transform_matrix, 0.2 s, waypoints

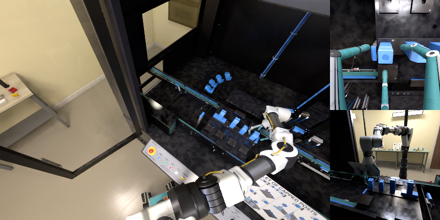R 249 -885 241, -1 0 -100, 100 2 -1, 90, tips 0 -51 200, 45 26 200, -44 25 200. Base. Camera 41 -39 1276, 54 -18 -82, -33 -94 -1
matrix: -0.025 1.000 -0.006 0.249 1.000 0.025 0.001 -0.885 0.001 -0.006 -1.000 0.241; gripper: 0.090; thumb: 0.000 -0.051 0.200; index: 0.045 0.026 0.200; middle: -0.044 0.025 0.200
base: 0.000 0.000 0.000

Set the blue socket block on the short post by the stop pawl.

matrix: -0.025 1.000 -0.006 0.249 1.000 0.025 0.001 -0.884 0.001 -0.006 -1.000 0.257; middle: -0.044 0.025 0.199
